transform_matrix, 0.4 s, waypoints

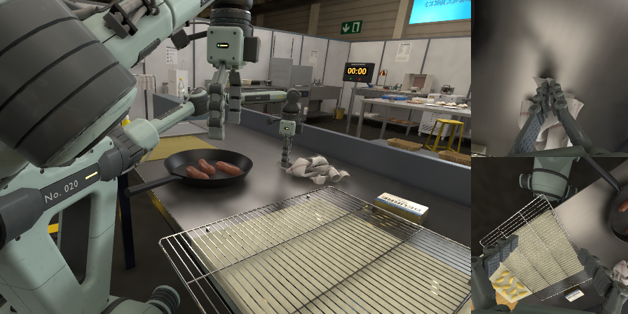R 405 52 1160, 0 0 -100, 0 100 0, 116. L 517 576 936, 0 0 -100, 23 97 0, 3. Camera 510 -400 1268, -18 93 -32, 98 20 5
right matrix: -1.000 0.000 0.000 0.405 0.000 1.000 0.000 0.052 0.000 0.000 -1.000 1.160; gripper: 0.116
left matrix: -0.974 0.227 0.000 0.517 0.227 0.974 -0.001 0.576 0.000 -0.001 -1.000 0.936; gripper: 0.003

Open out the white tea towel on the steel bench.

right matrix: -1.000 0.000 0.000 0.405 0.000 1.000 0.001 0.052 0.000 0.001 -1.000 1.160
left matrix: -0.941 0.290 0.175 0.471 0.293 0.956 -0.012 0.589 -0.171 0.040 -0.984 1.068; gripper: 0.006
